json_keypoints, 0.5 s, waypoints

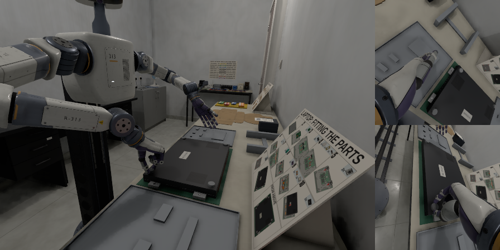R 383 -191 36, -1 1 -100, 49 87 0, 6, tips 8 31 124, 20 62 126, 6 44 70, -10 41 63, -21 40 57. L 465 257 110, 30 -81 -50, -54 -58 61, 30, tips 56 -104 74, 27 -143 97, 4 -154 102, -18 -145 97, -40 -123 85. Base. Camera 688 -690 380, -31 90 -30, 94 33 3
{"right": {"points": [384.2, -191.7, 156.3, 376.1, -202.2, 36.3, 389.0, -179.2, 36.3], "thumb": [8.0, 31.3, 124.5], "index": [20.2, 61.6, 125.8], "middle": [6.3, 43.8, 69.7], "ring": [-9.8, 41.1, 62.8], "little": [-20.8, 40.5, 56.7]}, "left": {"points": [429.5, 353.9, 170.8, 452.0, 242.2, 125.6, 478.6, 270.9, 95.2], "thumb": [55.9, -104.0, 74.1], "index": [26.8, -143.4, 97.1], "middle": [4.3, -153.7, 101.7], "ring": [-17.7, -145.0, 97.4], "little": [-39.7, -122.9, 85.3]}, "base": [0.0, 0.0, 0.000]}

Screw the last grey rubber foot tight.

{"right": {"points": [384.7, -192.1, 155.8, 375.5, -205.5, 35.7, 391.1, -176.7, 35.8], "thumb": [14.9, 26.3, 124.4], "index": [15.3, 66.5, 125.7], "middle": [6.3, 43.7, 69.8], "ring": [-9.8, 41.1, 61.9], "little": [-20.6, 40.5, 56.8]}, "left": {"points": [428.9, 352.5, 172.1, 452.1, 241.4, 126.2, 478.3, 269.9, 96.3], "thumb": [56.7, -104.0, 73.8], "index": [26.9, -143.4, 97.2], "middle": [4.3, -152.8, 102.6], "ring": [-17.6, -144.7, 97.7], "little": [-39.7, -122.5, 85.3]}, "base": [0.0, -0.7, 0.000]}
